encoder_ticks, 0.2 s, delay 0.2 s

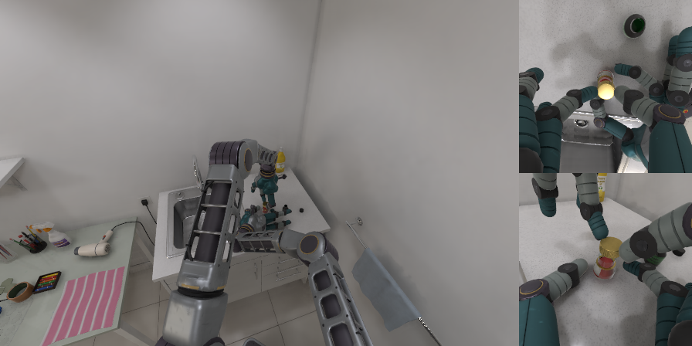R joints -21 104 33 68 25 -78 26, 811 405 26, 94 4 -34, 9 -98 15, 67, tips 0 -49 232, 37 164 206, 0 47 234, -37 164 206. L joints 8 55 -11 70 -15 50 46, 822 402 95, 2 3 -100, -63 -78 -3, 30, tips 0 31 231, 37 -124 232, 0 -27 234, -37 -124 232. Torso joints 253. Camera 54 45 1054, 67 35 -65, 46 -89 0
1804,3230,2428,2821,2330,1164,2347,67,0,-49,232,37,164,206,0,47,234,-37,164,206,2137,2670,1922,2847,1872,2615,2574,30,0,31,231,37,-124,232,0,-27,234,-37,-124,232,253

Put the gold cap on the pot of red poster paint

1807,3227,2427,2823,2329,1171,2346,67,0,-48,233,37,164,207,0,46,235,-37,164,207,2137,2671,1922,2845,1873,2616,2574,15,0,25,229,37,-124,232,0,-19,231,-37,-124,232,253
